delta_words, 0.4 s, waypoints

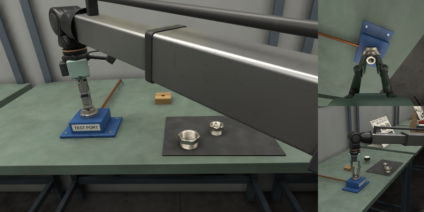R -236 257 586, 0 100 0, 31 0 -95, 24. Base. Camera 354, -3 44 90, 100 6 0

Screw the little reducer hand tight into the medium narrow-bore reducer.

R near 1 cw 32 open 12 B500500500
